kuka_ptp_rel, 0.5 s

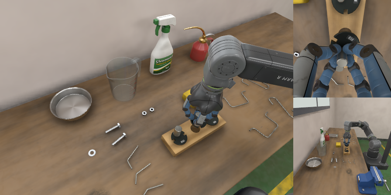R joints 72 59 114 114 127 -96 96, 387 11 102, 0 0 -100, -71 71 0, 11, tips 0 -14 146, 13 0 147, 0 13 147, -14 0 146. Camera 202 355 620, 51 -37 -78, -53 -85 5

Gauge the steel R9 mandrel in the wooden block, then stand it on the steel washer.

PTP_REL {A1 -4.54, A2 -2.99, A3 1.38, A4 -6.18, A5 2.50, A6 -3.40, A7 0.91}
GRIP(0.2)
